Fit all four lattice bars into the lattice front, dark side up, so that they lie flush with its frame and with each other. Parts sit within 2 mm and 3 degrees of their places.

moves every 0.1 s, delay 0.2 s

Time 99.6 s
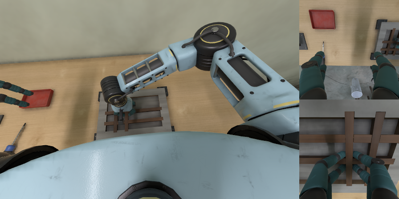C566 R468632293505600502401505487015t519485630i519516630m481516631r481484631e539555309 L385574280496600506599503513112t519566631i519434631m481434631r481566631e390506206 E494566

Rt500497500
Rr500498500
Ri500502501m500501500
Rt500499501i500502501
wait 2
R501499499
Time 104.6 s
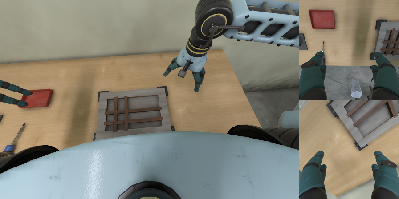C566 R531590313504600498414505550112t519434631i519566631m481566631r481434631e604539291 L384573280496600506599503513112t519566631i519434631m481434631r481566631e389506206 E494566

hold
hold
R501500499500500500500
hold
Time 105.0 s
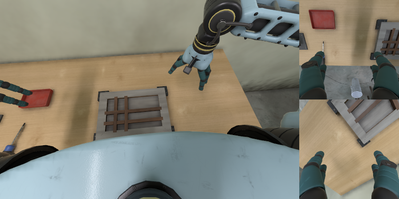C566 R535589315504600497416505555112t519434631i519566631m481566631r481434631e606539288 L384573280496600506599503513112t519566631i519434631m481434631r481566631e389506206 E494566

hold
hold
hold
hold
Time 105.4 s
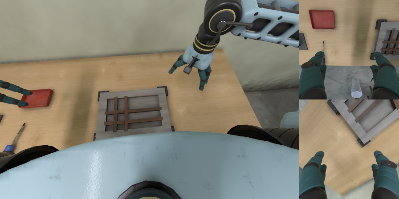C566 R535589315504600497416505555112t519434631i519566631m481566631r481434631e606539288 L384573280496600506599503513112t519566631i519434631m481434631r481566631e389506206 E494566

hold
hold
hold
hold
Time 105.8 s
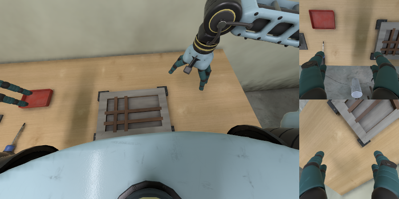C566 R535589315504600497416505555112t519434631i519566631m481566631r481434631e606539288 L384573280496600506599503513112t519566631i519434631m481434631r481566631e389506206 E494566

done
